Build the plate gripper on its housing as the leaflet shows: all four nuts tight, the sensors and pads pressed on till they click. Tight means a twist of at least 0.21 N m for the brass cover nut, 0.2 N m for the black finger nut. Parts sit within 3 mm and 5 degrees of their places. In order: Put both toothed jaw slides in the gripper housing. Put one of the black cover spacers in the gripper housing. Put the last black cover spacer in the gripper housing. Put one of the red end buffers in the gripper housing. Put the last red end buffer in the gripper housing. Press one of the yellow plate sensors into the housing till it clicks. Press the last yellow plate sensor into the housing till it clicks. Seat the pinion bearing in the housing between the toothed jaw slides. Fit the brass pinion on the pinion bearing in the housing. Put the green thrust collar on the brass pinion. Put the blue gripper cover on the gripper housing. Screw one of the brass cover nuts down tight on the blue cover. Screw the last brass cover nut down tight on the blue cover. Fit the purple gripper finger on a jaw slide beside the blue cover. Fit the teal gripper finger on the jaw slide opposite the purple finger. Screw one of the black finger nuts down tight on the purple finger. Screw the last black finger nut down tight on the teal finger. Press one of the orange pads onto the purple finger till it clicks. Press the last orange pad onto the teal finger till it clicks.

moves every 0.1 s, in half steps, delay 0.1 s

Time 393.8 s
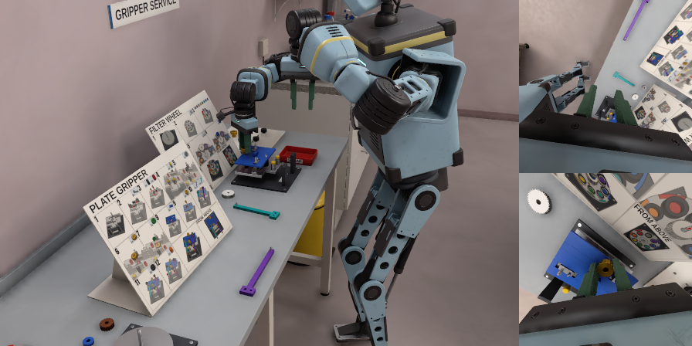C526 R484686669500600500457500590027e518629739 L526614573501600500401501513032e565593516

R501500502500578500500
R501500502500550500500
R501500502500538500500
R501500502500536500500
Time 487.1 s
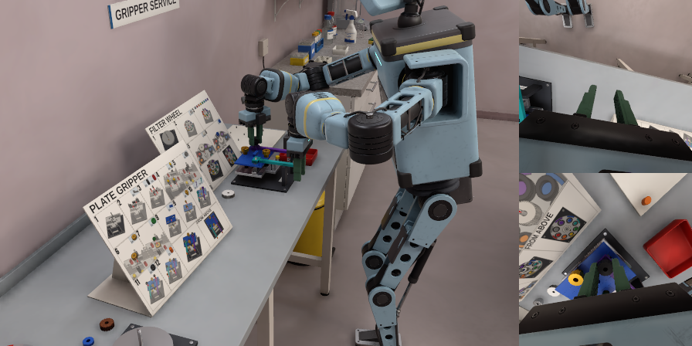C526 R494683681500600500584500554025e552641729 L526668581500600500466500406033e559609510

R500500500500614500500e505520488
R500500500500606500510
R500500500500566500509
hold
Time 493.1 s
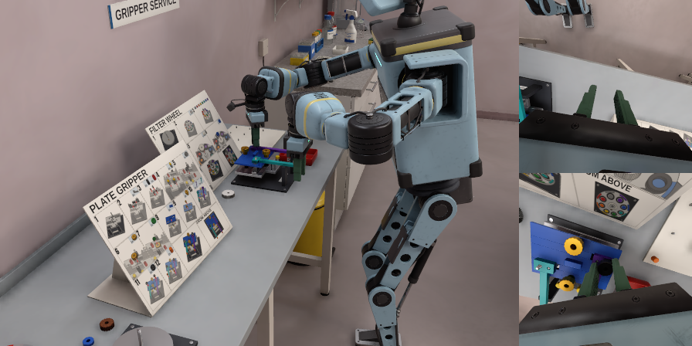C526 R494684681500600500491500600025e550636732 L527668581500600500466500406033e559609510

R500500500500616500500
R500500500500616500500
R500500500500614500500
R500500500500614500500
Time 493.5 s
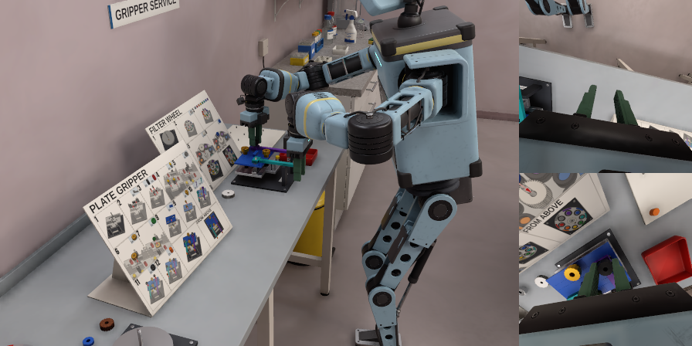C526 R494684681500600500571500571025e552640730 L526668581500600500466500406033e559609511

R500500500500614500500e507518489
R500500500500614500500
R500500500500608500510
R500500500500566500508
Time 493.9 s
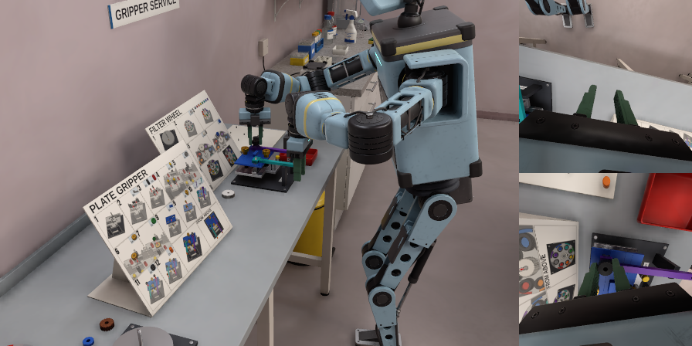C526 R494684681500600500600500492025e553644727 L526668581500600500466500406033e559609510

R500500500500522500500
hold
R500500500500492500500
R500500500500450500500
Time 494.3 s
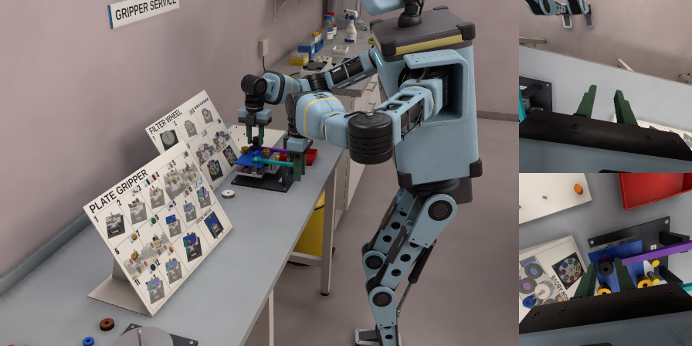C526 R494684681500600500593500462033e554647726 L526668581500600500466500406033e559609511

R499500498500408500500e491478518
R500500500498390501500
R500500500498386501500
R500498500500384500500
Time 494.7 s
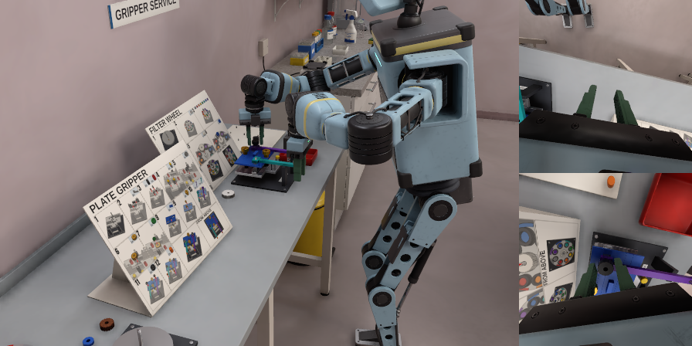C526 R494684681500600500598500519033e553643729 L527668581500600500466500406033e559609510

R500500500500384500500
R500500500500386500500e493474514
R500500500498386501500
R500500500498386501500
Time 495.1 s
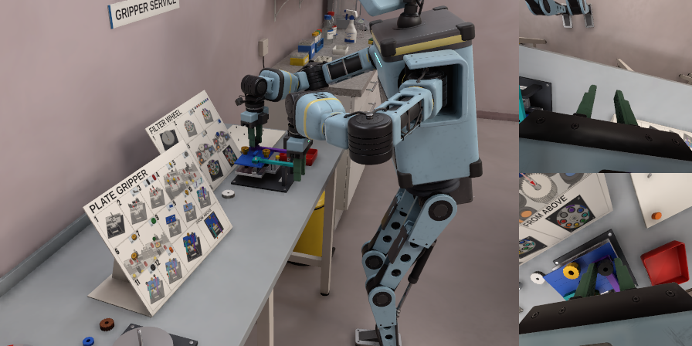C526 R494684681500600500548500588033e551638731 L526668581500600500466500406033e559609510

R502500499500386500500
R500500500500386500500
R500500500500386500500
R500500500500386500500e494478505
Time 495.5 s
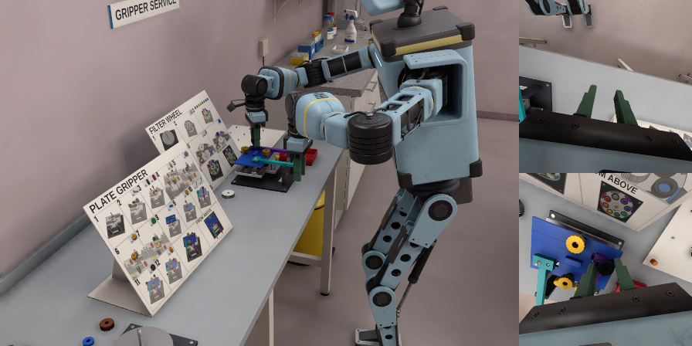C526 R494684681500600500464500593033e550634733 L526668581500600500466500406033e559609510

R499498498500386500500
R500498500500386500500
R500502500500384500500
R500500500498384501500
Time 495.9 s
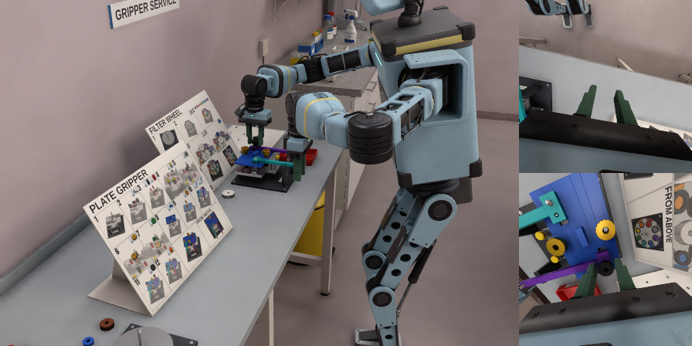C526 R494684681500600500405500532033e549630734 L526668581500600500466500406033e559609511

R500500500497386500500
R500500500500386500500e495482504
R500500500500386500500
R500500500498386501500
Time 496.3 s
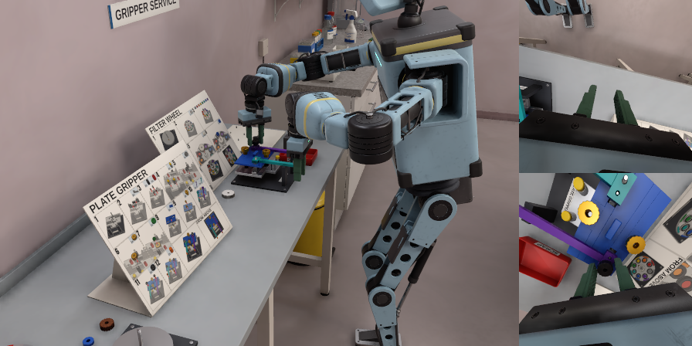C526 R494684681500600500415500448033e548627735 L526668581500600500466500406033e559609511

R500498500498386501500
R500500500500384500500
R500500500500384500500e496484501
R500500500498386501500
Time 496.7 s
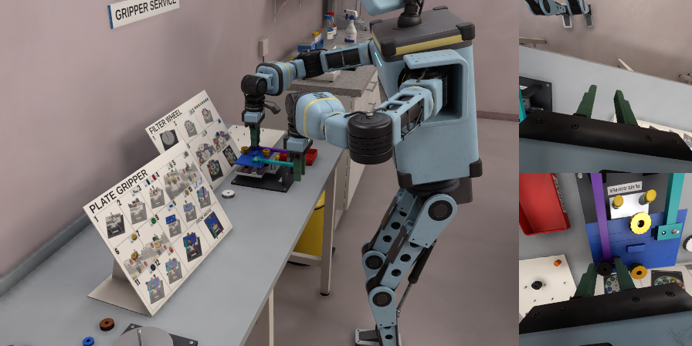C526 R494684681500600500485500401033e548625735 L526668581500600500466500406033e559609510

R500500500498394501500
R500500500500434500500
R500500500500478500500
R500500500
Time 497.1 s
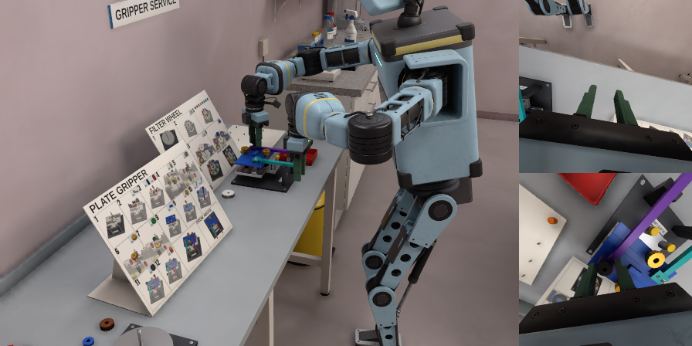C526 R494684681500600500554500416033e547623736 L526668581500600500466500406033e559609510

hold
R500500500500500500467
hold
hold
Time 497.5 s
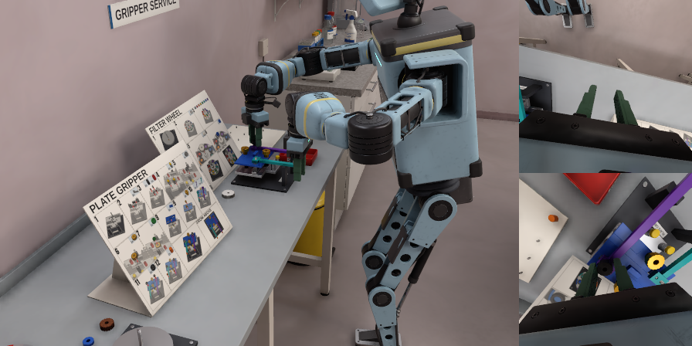C526 R494684681500600500555500417026e547623736 L526668581500600500466500406033e559609510

hold
R500500500500508500500
R500500500500548500500
R500500500500592500500
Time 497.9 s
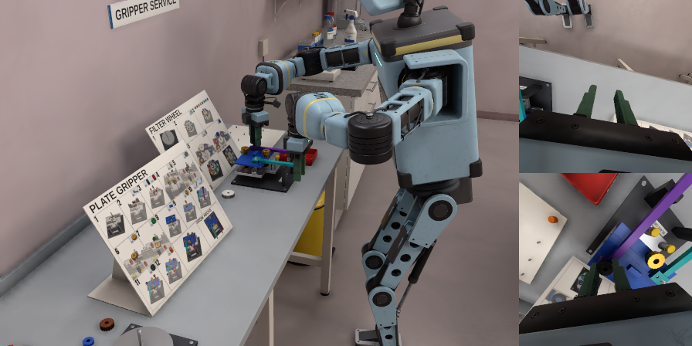C526 R494684681500600500549500413025e547623736 L526668581500600500466500406033e559609510

R500500500500612500500e502506499
R500500500502614499500
R500500500502614499500
R500500500500614500500
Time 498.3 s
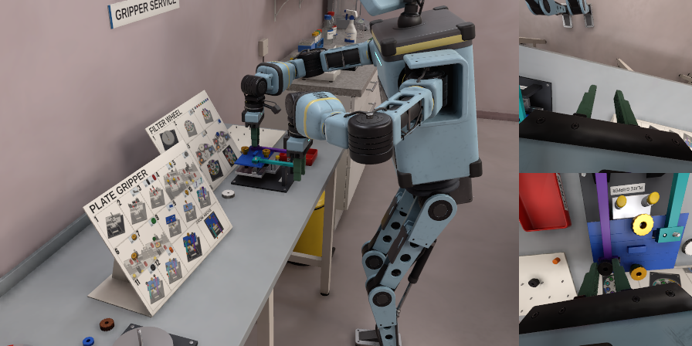C526 R494684681500600500469500405025e548625735 L526668581500600500466500406033e559609510

R500500500502614499500e502508499
R500500500502614499500
R500500500502616499500
R500500500502616499500
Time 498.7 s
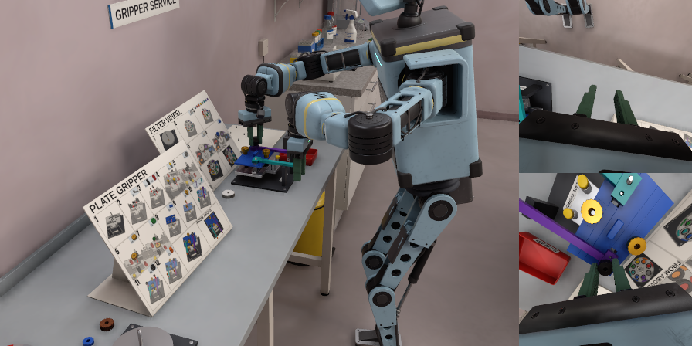C526 R493684681500600500407500463025e548627735 L526668581500600500466500406033e559609510

R500500500502614499500
R500500500500614500500e503510497
R500500500500614500500
R500500500500614500500
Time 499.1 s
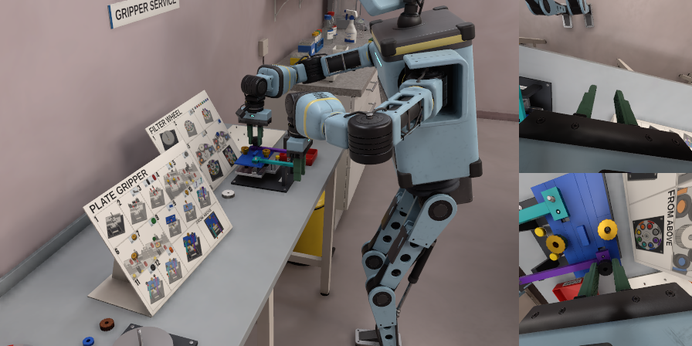C526 R493684681500600500412500548025e549631734 L526668581500600500466500406033e559609510

R500500500500614500500
R500500500500616500500
R500500500499616498500e503512495
R500500500499614498500
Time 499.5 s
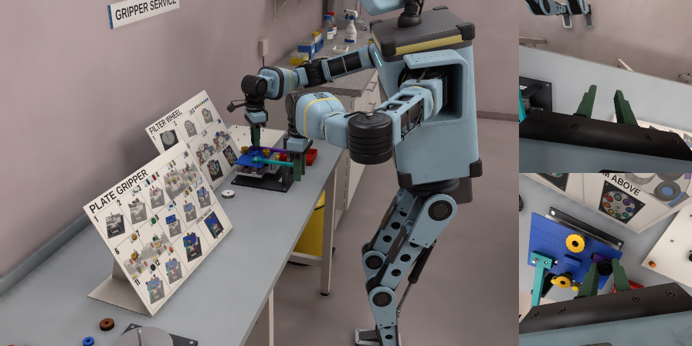C526 R494684681500600500480500598025e550635733 L526668581500600500466500406033e559609510

R500500500500614500500
R499500498500614500500
R499500498500614500500
R500500500500616500500e505518493
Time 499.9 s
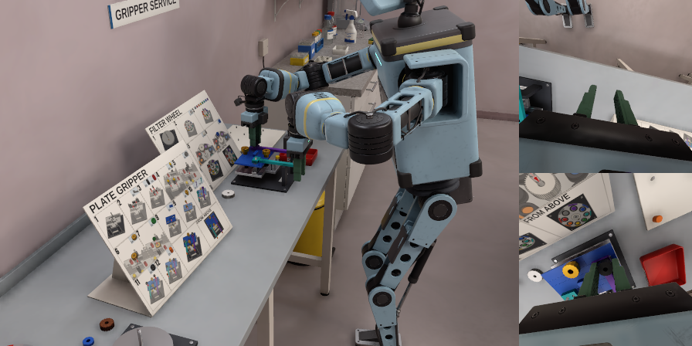C526 R493684681500600500562500579025e551638731 L526668581500600500466500406033e559609511

R500500500500616500500
R500500500500614500500
R500500500500614500500
R500500500500606500510
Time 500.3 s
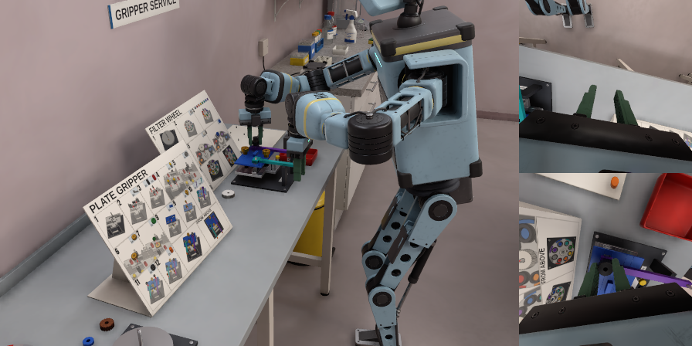C526 R493684681500600500600500503025e553643728 L526668581500600500466500406033e559609510

R500500500500566500509e505508493
R500500500500522500500
hold
R502500499500500500500
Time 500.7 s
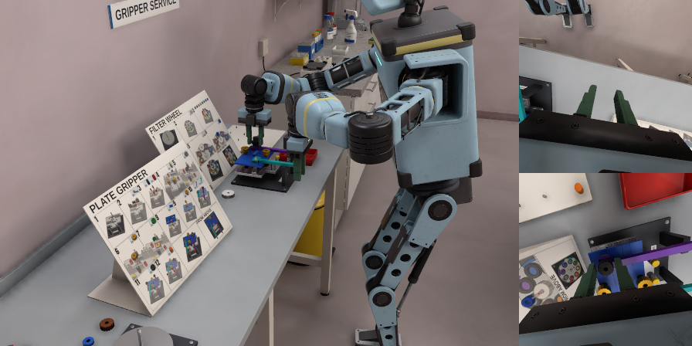C526 R493684681500600500593500463034e554646726 L526668581500600500466500406033e559609511

hold
R500500500500492500500
R500500500500454500500
R500500500500414500500
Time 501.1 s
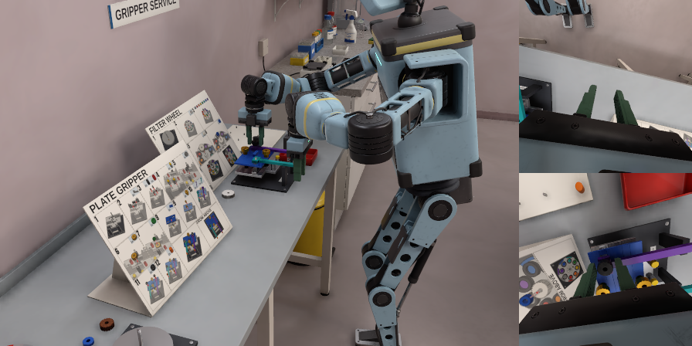C526 R494684681500600500595500470034e554646727 L526668581500600500466500406033e559609511

R500500500500394500500
R500500500498392501500
R500500500498392501500e491476518
R500500500500392500500
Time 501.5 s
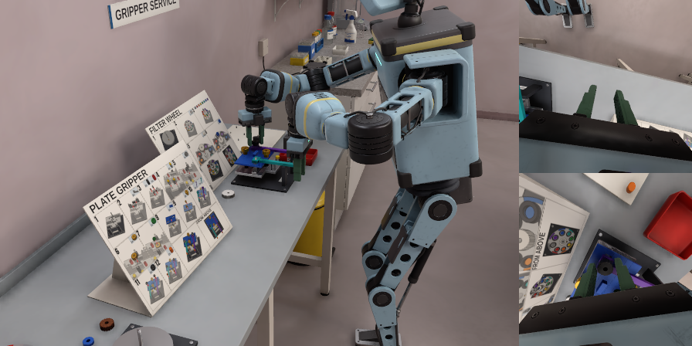C526 R494684681500600500589500546034e552642729 L526668581500600500466500406033e559609511

R498498501500392500500
R500498500498392501500
R502500499499392498500
R500500500500392500500
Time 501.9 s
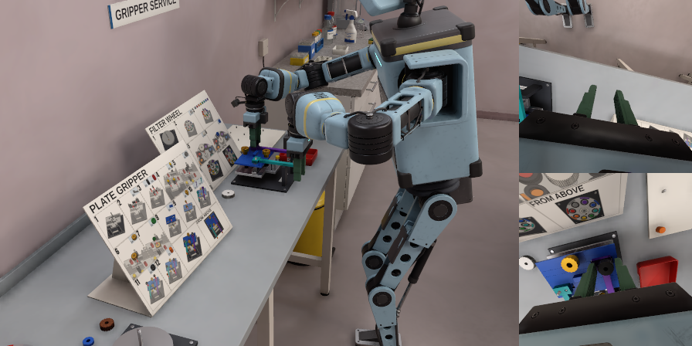C526 R494684681500600500526500597034e551637732 L526668581500600500466500406033e559609510

R500500500498392501500
R500500500500390500500e495478509
R500500500500390500500
R500500500500392500500
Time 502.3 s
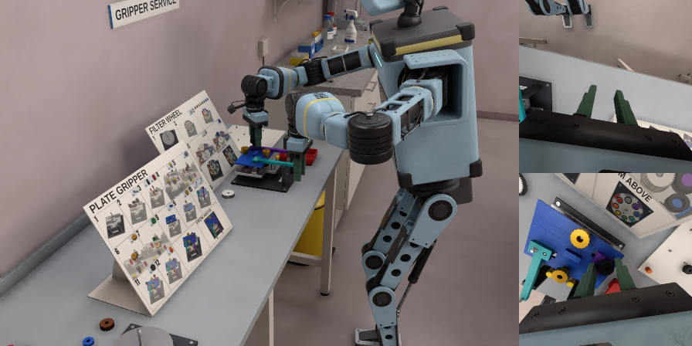C526 R494684681500600500446500584034e550634733 L526668581500600500466500406033e559609510

R500500500500392500500
R499500498498392501500
R500500500498392501500
R500500500500392500500e495480504
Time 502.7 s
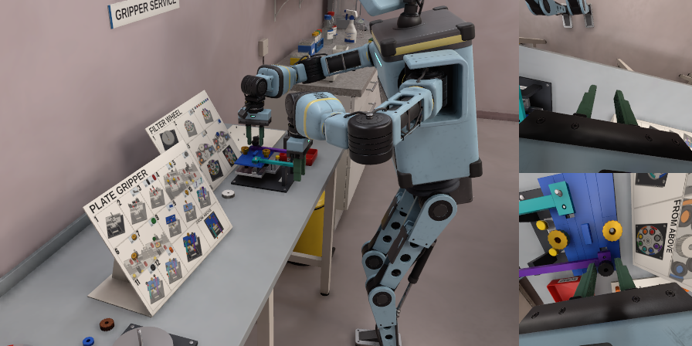C526 R494684681500600500402500518034e549631734 L526668581500600500466500406033e559609510

R500500500500392500500
R498498501500392500500
R500500500500392500500
R500500500498392501500
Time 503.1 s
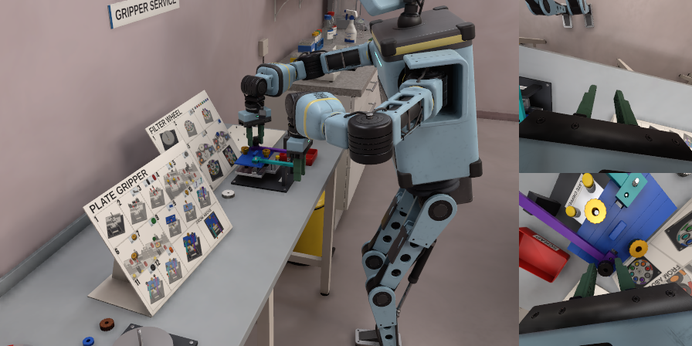C526 R493684681500600500420500440034e548627735 L526668581500600500466500406033e559609510

R500500500498392501500
R500500500500398500500
R500500500500438500500
R500500500500478500500
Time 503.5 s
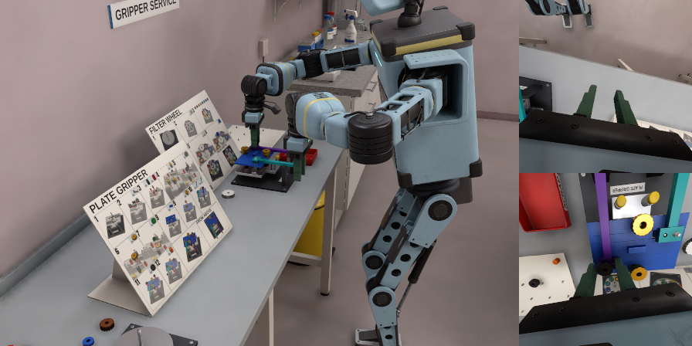C526 R494684681500600500484500401034e548625735 L526668581500600500466500406033e559609510

hold
hold
R500500500500502500492
hold
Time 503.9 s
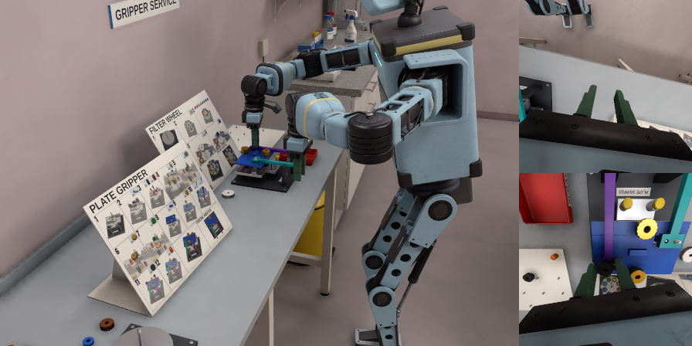C526 R494684681500600500488500401032e548625735 L526668581500600500466500406033e559609510

R500500500500500500492
hold
R499500498500508500492e498494501
R499500498500546500500e498498501
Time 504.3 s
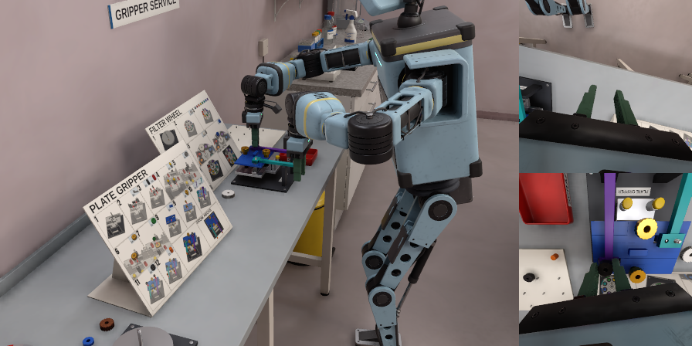C526 R494684681500600500487500401025e548625735 L526668581500600500466500406033e559609510

R500500500500586500500
R500500500500604500500
R500500500500608500500
R500500500500610500500e503508497
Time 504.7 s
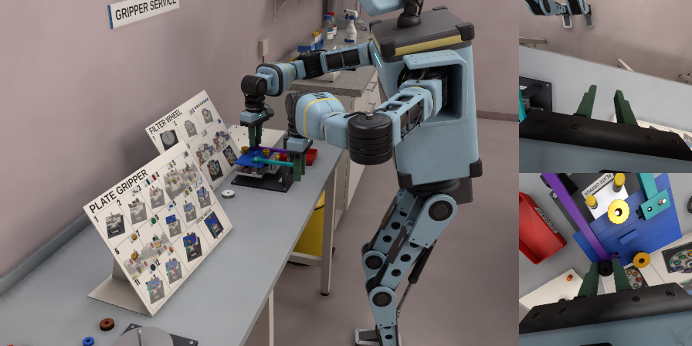C526 R493684681500600500430500428025e548626735 L526668581500600500466500406033e559609510

R500500500502610499500
R500500500502608499500
R500500500500608500500
R500500500500608500500
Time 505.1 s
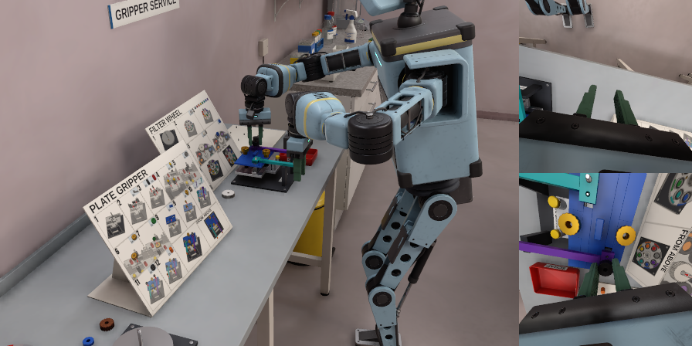C526 R494684681500600500400500503025e549629735 L526668581500600500466500406033e559609510

R500500500502610499500e502510496
R500500500502610499500
R500500500502608499500
R500500500500608500500
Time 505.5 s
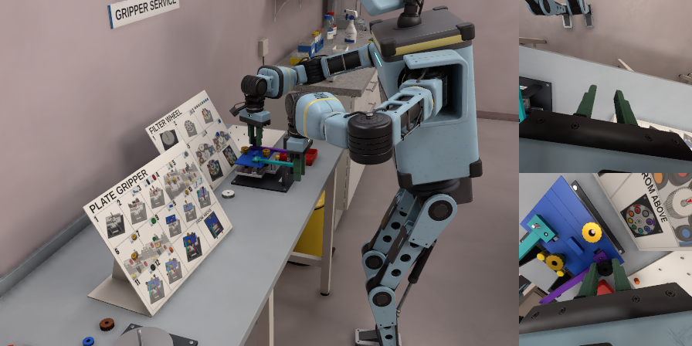C526 R493684681500600500435500576025e549632734 L526668581500600500466500406033e559609511

R500500500500608500500
R500500500499608498500e503512495
R500500500499604498500
R502500499500578500500
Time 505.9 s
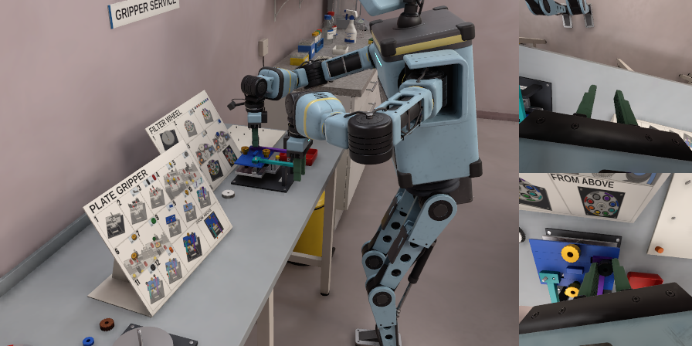C526 R493684681500600500511500599025e550636733 L526668581500600500466500406033e559609510

R502500499500552500500
R502500499499540498500
R500500500499536498500
R500500500500536500500
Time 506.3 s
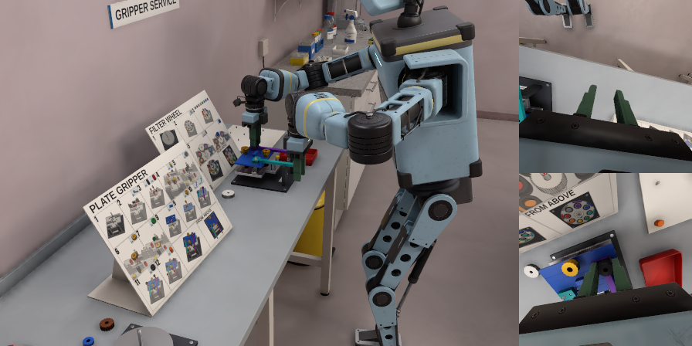C526 R494684681500600500550500587025e551638731 L526668581500600500466500406033e559609510

R500500500500536500500
R500500500500536500500
R500500500500534500500
R500500500500526500500e500498500
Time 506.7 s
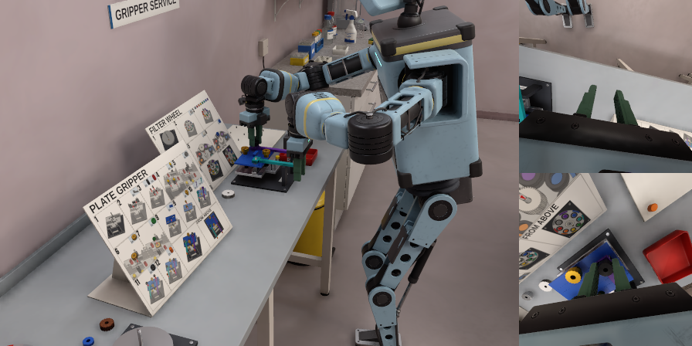C526 R494684681500600500571500570025e552640731 L526668581500600500466500406033e559609510

R500500500500518500500
R500500500500514500500
R500500500500514500500
R500500500500512500500
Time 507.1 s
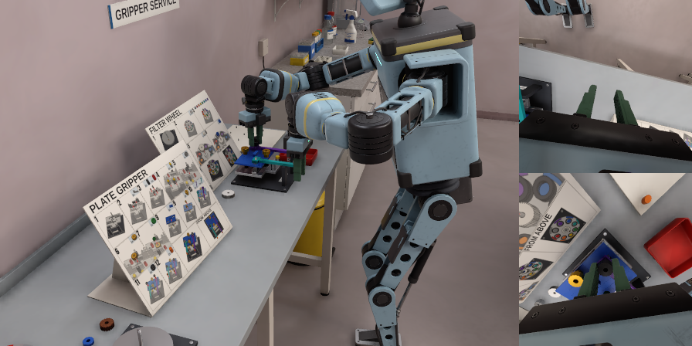C526 R494684681500600500580500561025e552640731 L526668581500600500466500406033e559609511

R500500500500512500500
R500500500500514500500
R500500500500514500500
R500500500500514500500
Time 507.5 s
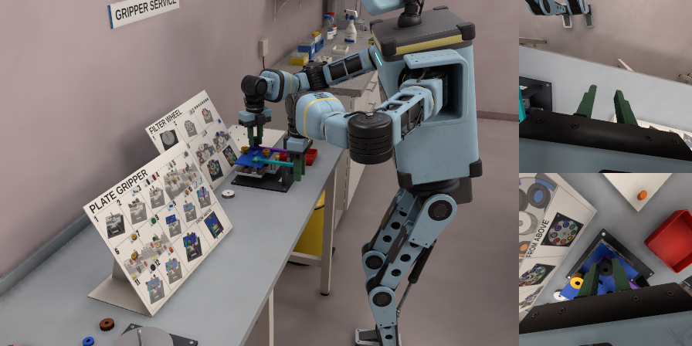C526 R494684681500600500585500553025e552640730 L526668581500600500466500406033e559609511

R500500500500514500500
R500500500500514500500
R500500500500496500500
hold
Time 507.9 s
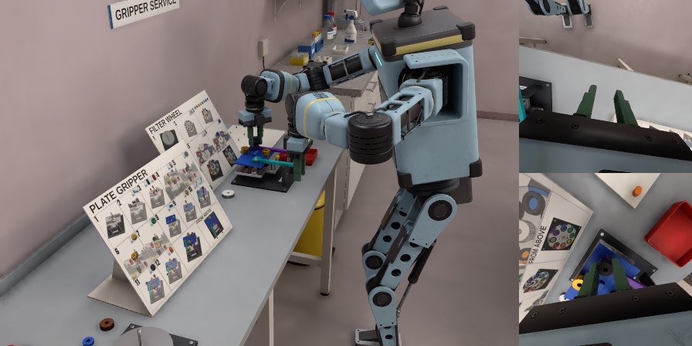C526 R494684681500600500589500546025e552641730 L526668581500600500466500406033e559609511

hold
hold
hold
R502500499500510500500
R502500499500522500500
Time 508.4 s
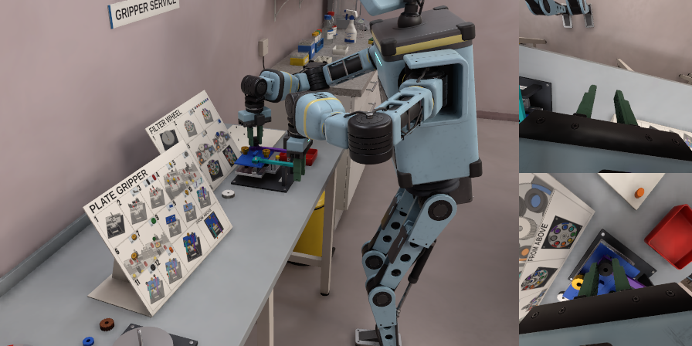C526 R493684681500600500587500548025e552641730 L526668581500600500466500406033e559609511

R500500500500528500500
R500500500500528500500
R500500500500518500500
hold
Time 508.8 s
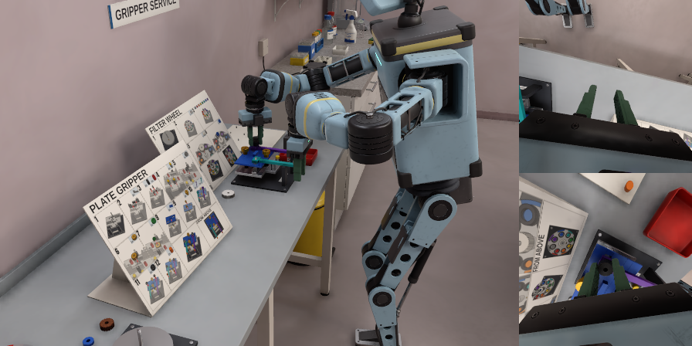C526 R494684681500600500595500532025e552642729 L526668581500600500466500406033e559609511

hold
R500500500500502500490
R500500500500500500500
hold
R499500498500500500510
R499500498500500500509
R500500500
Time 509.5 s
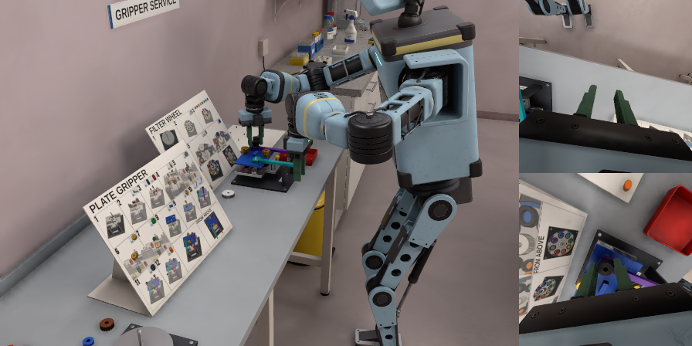C526 R494684681500600500595500531034e552642729 L526668581500600500466500406033e559609511

hold
R500498500
R500486500
R500470500
R500450503e489470509
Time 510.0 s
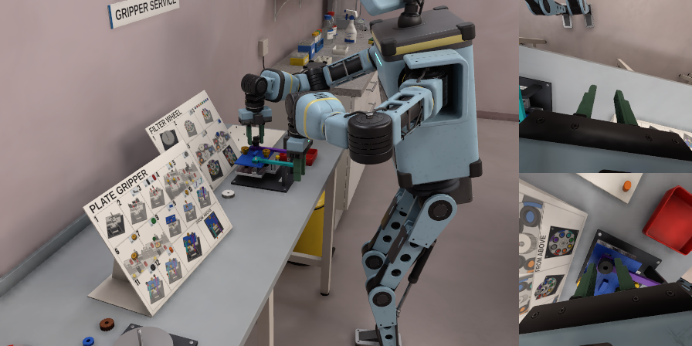C526 R494682681500600500595500531033e552642729 L526668581500600500466500406033e559609511

R501438510500494500500e484450521
R498448535500470500500e492438546
R500472562500444500500e505452559
R501492572499428498500e518474556
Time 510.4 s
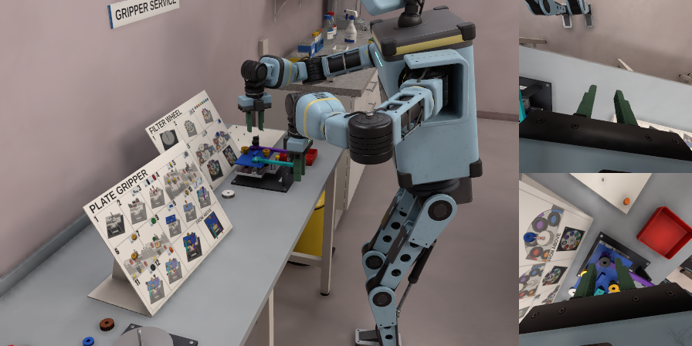C526 R493671686499600500589500546033e550632735 L526668580500600500466500406033e559609511

R501508567499424498500
R500514560500424500500
R502518556500424500500
R501518554500424500500
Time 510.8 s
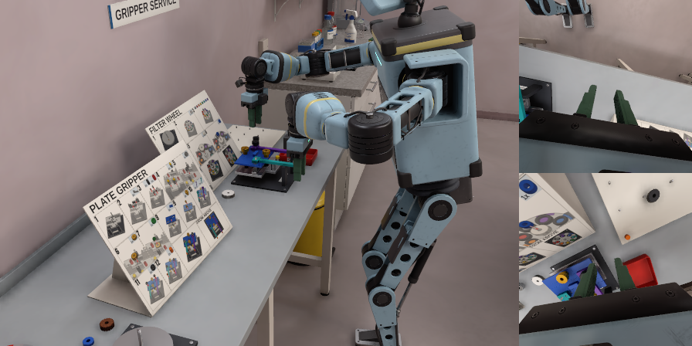C526 R494672700500600500550500587033e554628745 L526668581500600500466500406033e559609511

R501518554500422500503
R501518554501422502500
R500520552501424502500
R500520552500424500500e516488526
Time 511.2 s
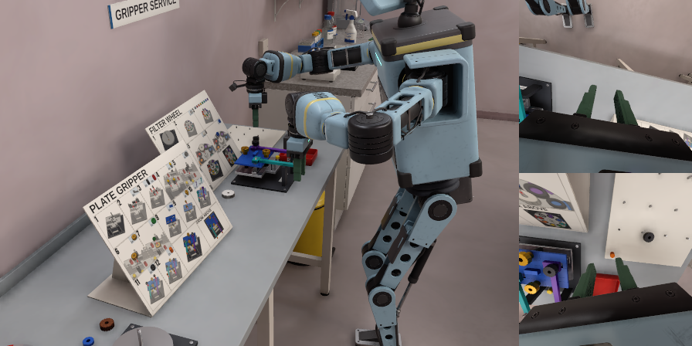C526 R494676712500600500493500600036e559628752 L526668581500600500466500406033e559609511

R501520554500422500500
R502520558500422500500
R502524561500424500500
R501530570500430500500
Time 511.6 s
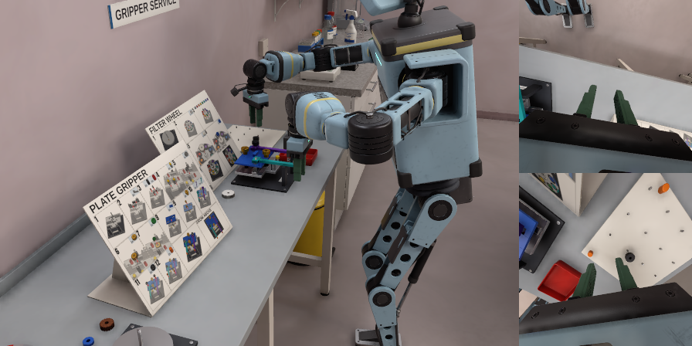C526 R494681725500600500439500579036e563626758 L526668581500600500466500406033e559609510

R501538572500438500500
R501546564501462502500
R501550548501486502500
R501540526
